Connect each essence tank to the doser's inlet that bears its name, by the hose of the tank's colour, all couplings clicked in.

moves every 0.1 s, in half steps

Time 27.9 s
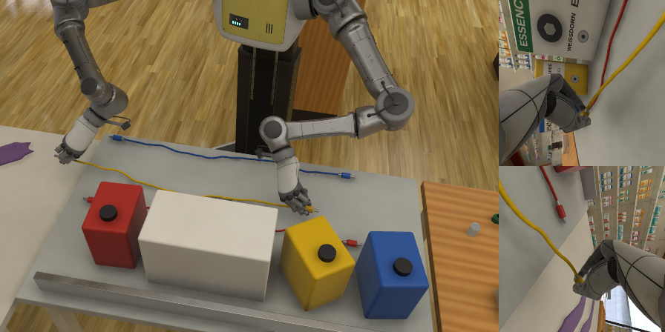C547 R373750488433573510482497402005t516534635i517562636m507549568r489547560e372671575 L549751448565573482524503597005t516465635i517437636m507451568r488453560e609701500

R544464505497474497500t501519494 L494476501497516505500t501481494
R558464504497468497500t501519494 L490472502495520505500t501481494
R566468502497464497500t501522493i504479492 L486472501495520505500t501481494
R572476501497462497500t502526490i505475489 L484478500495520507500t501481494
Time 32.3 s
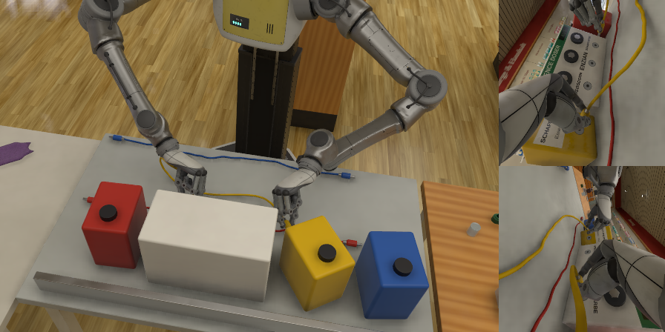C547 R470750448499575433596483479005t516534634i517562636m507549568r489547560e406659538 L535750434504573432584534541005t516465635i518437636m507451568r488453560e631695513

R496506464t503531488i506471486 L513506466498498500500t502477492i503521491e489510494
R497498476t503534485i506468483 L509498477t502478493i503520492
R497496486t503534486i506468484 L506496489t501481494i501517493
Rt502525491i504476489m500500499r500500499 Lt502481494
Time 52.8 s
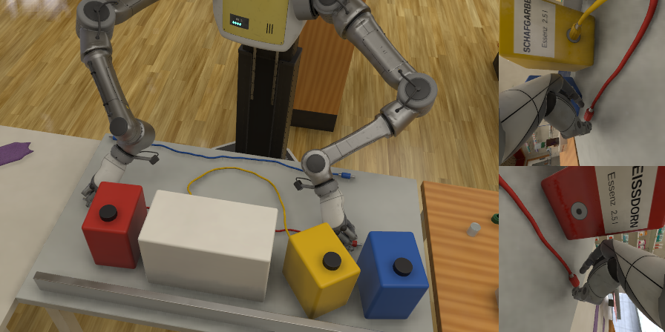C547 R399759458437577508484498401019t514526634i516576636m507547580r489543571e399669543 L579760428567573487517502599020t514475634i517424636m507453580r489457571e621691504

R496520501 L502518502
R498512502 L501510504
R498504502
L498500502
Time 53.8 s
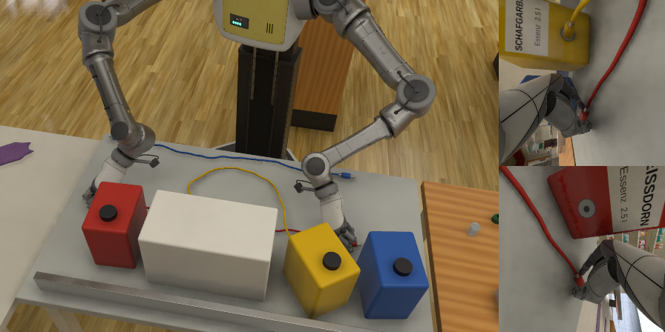C547 R399762458437577508484497401014t515528634i516571636m507547580r489543571e400671542 L579762429567573486518503598015t515472634i517429636m507453580r489457571e621693504

R502502502t501504500i501494500 Lt501495500i500506500
Rt501504500i501494500 Li501506500
Rt501505500i501494500 Lt501495500i501506500
Rt501505500i501493499 Lt501494500i501506500
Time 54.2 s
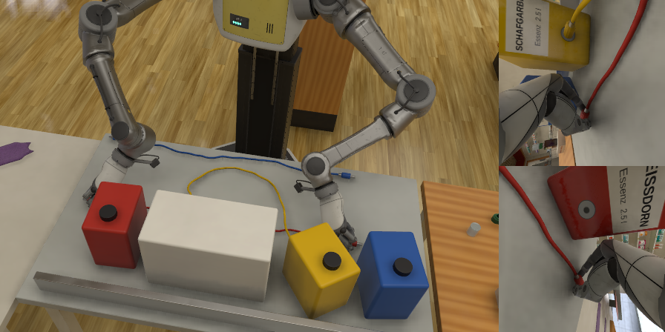C547 R399762457437577508484497401009t515531634i517567636m507547580r489543571e400672542 L579762428567573486518503598008t515469635i517435636m507453580r490457571e621693504

R499502504t501505500i501492499 Lt501494500i501507500
R499496504t501505500i501492499 L500494502t501494500i501508500
R498488502t501507498i501493498 L500486502t501486496i502515495m500500499r500500499
R498470502t502519493i503481492m500500497r500500498 L500468500t503474490i505526487m500500497r500500497e501480494
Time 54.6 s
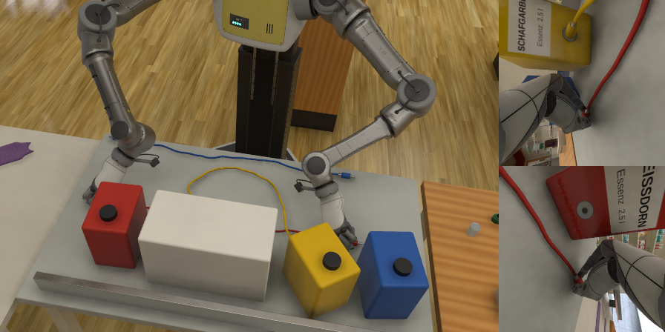C547 R399761457437577508484497401006t516532635i517562636m507547580r489543571e400671542 L579760428567573486518503598005t516467635i517439637m507453579r490457571e621693504

R499454504t502522492i504480491r500500497 L500452500t502475491i504523489m500500496
R499450504t502518495i503484494m500500496r500500497 L498452502t502482494i503516493r500500497
R498460502t502517495m500500497r500500497 L497462505t502482494m500500497r500500497
R498478502t501517495m500500497r500500497 L498478502t501483494m500500497r500500497
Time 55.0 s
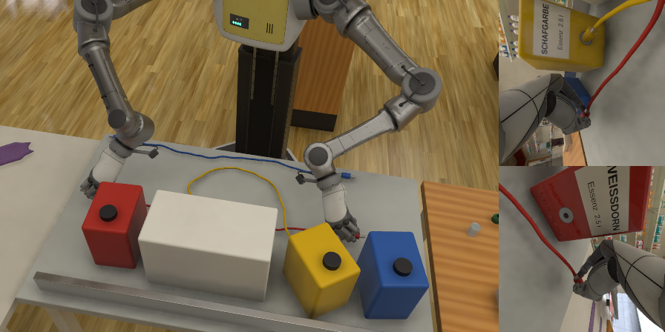C547 R399752458437577508484497401004t516533634i518562636m507547575r489544567e398665543 L579752428567573486518503598005t516466634i517438636m507453575r490457567e623687504

Rt501517495m500500497r500500497 Lt502483494i503517493m500500497r500500497
Rt501517495m500500497r500501497 Lt502483494m500500497r500500497
Rt501517495m500500497r500501497 Lt502482495m500500497r500499497
Rt501517495m500500497r500501497 Lt501482495m500500497r500499497
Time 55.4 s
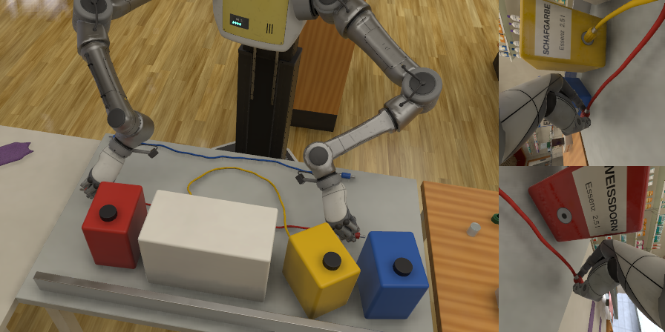C547 R399752457437577508484497401004t516533634i518562636m507547572r489545563e398664544 L579752428567573486517503598005t516467634i518439636m507453571r490456563e623687504

Rt501517495m500500497r500501497 Lt502482495m500500497
Rt502517495m500501497 Lt502482495m500499498r500499498
R499498504t502517495r500501499 L501498504t502482495m500499498
Rt502517495m500501498r500501499 Lt502482495m500499499r499498499
Rt502517495 Lt502482495
Rt502517495 Lt502482494
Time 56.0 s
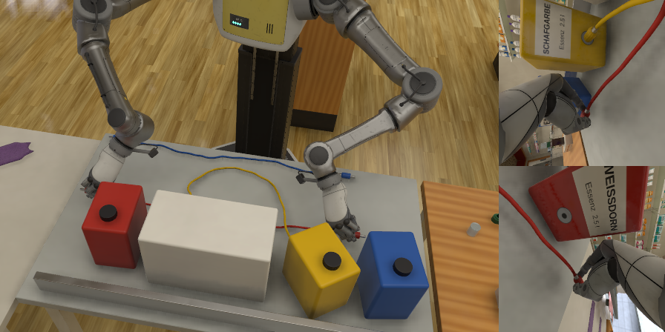C547 R399752458437577508484497401005t516533634i518562636m507548568r489546560e398664544 L579752428567573486518503598005t516467634i518438636m507452568r489454560e623687504

Rt502517495 Lt502482494
Rt502517495 Lt502482494
Lt502483495
Lt502483495
Lt502483495
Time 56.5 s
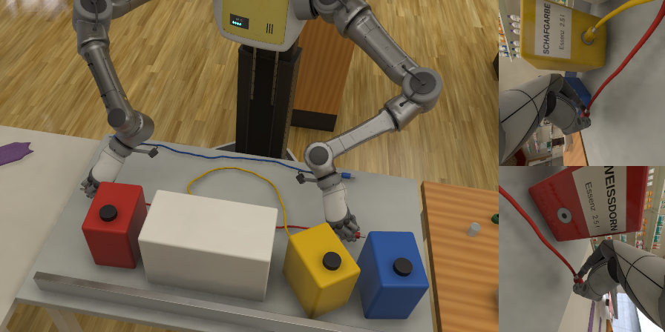C547 R399752458437577508484497401005t516533634i518562636m507548568r489546560e398664544 L579752428567573486517503598005t516466634i518438636m507452568r489454560e623687504

R501496504500498500500 L497494505500502500500t502482495
R501494504500494500500 L497490505500506500500t502482495
R502490508500488500500 L495486507500512500500t502482495
R505488511500480500500 L494482511502520502500
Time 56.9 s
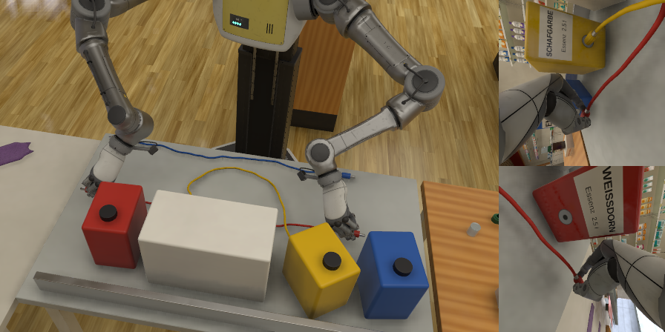C547 R400750458437577504490497401005t516533634i518562636m507548568r489546560e397663545 L578750429566573482524503597005t516466635i518438636m507452568r489454560e625686505

R507486515500472500500 L489478517502528502500
R512488518500466500500 L482476522502532502500t502480493i502518493
R515488521500464500500t503518494i503482492 L475480526502536502500t503477492i503522491
R517490523502462498500t502517495i502483493 L465484528503536503500t503473490i504525489e521476514
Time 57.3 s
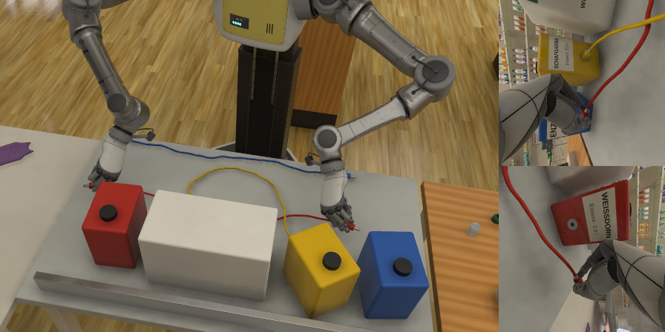C547 R403748461437577489515498401005t516533634i518561635m507548567r489546560e390659550 L574746433559574468546501589005t516466634i517438636m507452568r489453560e631681509

R520492524502462498500t502516495i502484493 L457490530503536503500t504470488i506529486e514480509
R522494526502462500500t503520493i503481492 L454492531503538503500t504467486i506532484
R524496525502464500500t503524492i504477490 L452494531502538502500t505464484i507535481
R526498523502464498500t504527490i504474488 L447494530502538502500t505465484
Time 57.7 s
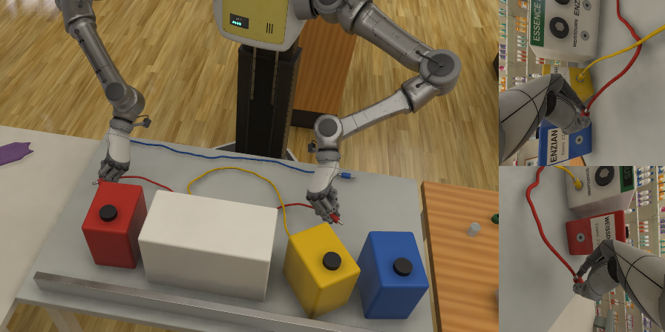C547 R408747465442577473541499409004t516534634i521561636m507548567r489546560e385655557 L563745438548575455568500573004t516465634i517438636m507452568r489453560e634677511

R526498523502464498500t504530488i503470485 L449496528503536503500t505465484
R526498523502462498500t505533486i503467483 L450500525505536503500t504465484
R525496521502462498500t505535485i505466482 L451502521504538501500t504465484
R525496521502464500500t505535485 L449500517502538502500t504465484
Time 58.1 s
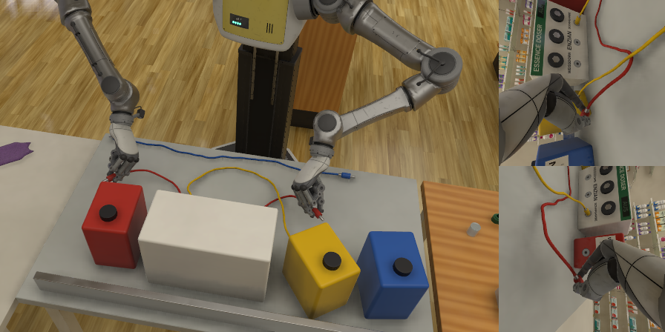C547 R414747468452578459564499423004t516534634i518561635m507548567r489546560e381652561 L552746443534577446585499552004t516465634i517438636m507452568r489453560e635676512

R525494521502464500500t506535484 L446496516503536503500t504465484
R527494521502462498500t506535484 L442492515503536503500t504465484e487492487
R526490517502462498500t506535485 L442486515503536503500t504465484e484486483
R528486514504464499500t506534485 L442482517502536502500t504465484
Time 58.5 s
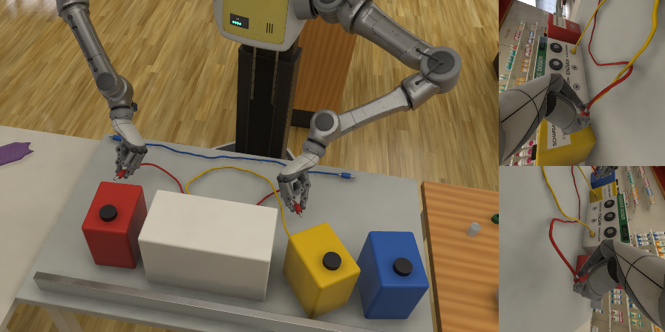C547 R421746472465578448583500444004t516534634i518561635m507548567r489546560e381646563 L540744445518578440596500528004t516465634i517438636m507452568r489453560e634675510

R529484510504464499500t506534485 L443478521502534502500t504465484
R532486505504464499500t506535484 L439476522502532502500t504465484
R529494502504464499500t506535484 L437484520502532500500t504465484
R524502497502464500500t505532487i506469484 L432496517500532500500t504465484
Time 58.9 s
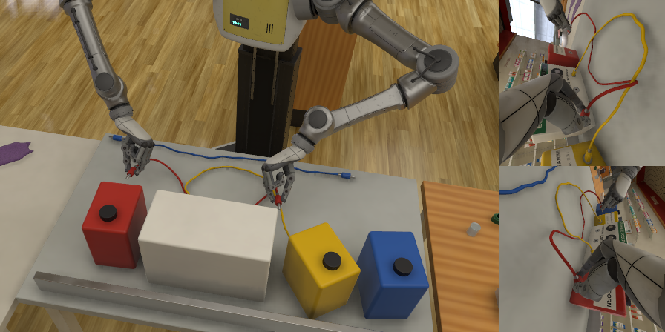C547 R428744472480579443595501467004t516534634i518561636m507548567r489546560e388637558 L526741449503579438600499504004t516465634i517438636m507452568r489453560e630671506

R517510494500466500500t505533486i506468483 L436510514500530502500t504465484
R511512495498468498500t506534485i507466482 L444520508500526502500t504465484
R505508497498476498500t504528489i505473486r500501500 L459520501500522500500t504465484
R501506496498484498500t504521493i504479491 L473514498500516500500t504465484
